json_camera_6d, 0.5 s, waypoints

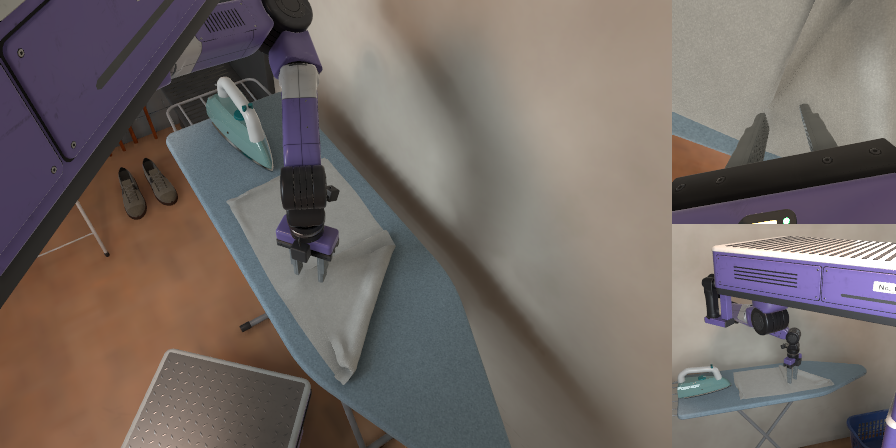R -54 98 1052, 0 61 79, 94 28 -21, 42. Camera 1814, -1 -61 -79
{"arm": {"position": [-0.054, 0.098, 1.052], "rotation": [0.350, -0.744, 0.569, 0.937, 0.277, -0.214], "gripper": 0.042}}

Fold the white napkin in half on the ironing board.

{"arm": {"position": [-0.056, 0.095, 1.068], "rotation": [0.352, -0.745, 0.567, 0.936, 0.279, -0.214], "gripper": 0.042}}
